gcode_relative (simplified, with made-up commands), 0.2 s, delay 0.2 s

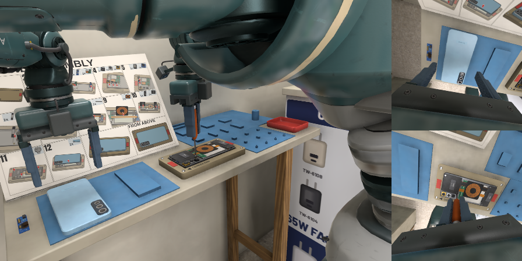R 346 69 86, 1 0 -100, 48 -88 0, 15. L 362 341 74, 0 0 -100, 1 -100 0, 92. Base. Camera -116 395 271, 77 -56 -31, -60 -80 -6

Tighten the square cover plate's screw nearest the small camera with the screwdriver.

T1 G91 G1 X0.1 Y0.6 Z-0.9 A-0.3 B-0.2 C-5.9 S0.0
